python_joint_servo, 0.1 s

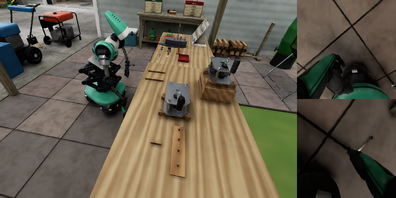R joints 39 22 -66 46 34 -45 41, 259 -225 94, -74 -5 -67, 67 -12 -73, 28, tips 55 104 74, 26 141 100, 4 154 102, -17 145 97, -40 123 85. L joints -20 68 -21 85 124 -27 40, 179 375 271, 0 -88 -47, 0 -47 88, 21, tips 17 -22 107, 17 -72 108, 6 -44 74, -10 -40 66, -22 -39 59. Torso joints 5. Base. Camera 814 -1551 1447, -11 78 -62, 98 18 5
right.servo_j([0.674, 0.383, -1.145, 0.797, 0.590, -0.783, 0.710])
right.gripper.move(0.028)
right.move_thumb(0.055, 0.104, 0.074)
right.move_index(0.026, 0.141, 0.100)
right.move_middle(0.004, 0.154, 0.102)
right.move_ring(-0.017, 0.145, 0.097)
right.move_little(-0.040, 0.123, 0.085)
left.servo_j([-0.357, 1.182, -0.370, 1.480, 2.165, -0.477, 0.691])
left.gripper.move(0.021)
left.move_thumb(0.017, -0.022, 0.107)
left.move_index(0.017, -0.072, 0.108)
left.move_middle(0.006, -0.044, 0.074)
left.move_ring(-0.010, -0.040, 0.066)
left.move_little(-0.022, -0.039, 0.059)
torso.move(0.005)
base.move(0.000, 0.000, 0.000)

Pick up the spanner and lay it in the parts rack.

right.servo_j([0.676, 0.379, -1.144, 0.788, 0.595, -0.781, 0.704])
right.move_index(0.026, 0.143, 0.097)
left.servo_j([-0.355, 1.184, -0.373, 1.481, 2.163, -0.476, 0.695])
left.move_index(0.016, -0.072, 0.108)
left.move_little(-0.021, -0.039, 0.059)
base.move(0.002, -0.001, 0.000)
